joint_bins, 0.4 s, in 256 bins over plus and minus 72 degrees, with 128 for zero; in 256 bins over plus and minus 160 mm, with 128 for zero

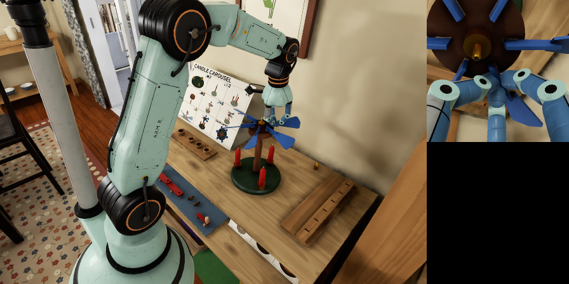R joints 2 14 95 0 59 2, 504 -16 259, 11 0 -99, 99 -7 11, 0, tips 0 -6 145, 9 6 147, -6 2 146. Torso joints 298. Base. Camera -120 -402 735, 52 59 -62, 74 -68 -2

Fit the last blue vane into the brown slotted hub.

128 128 128 128 128 128 19 128 111 135 149 141 140 107 139 140 128 128 128 128
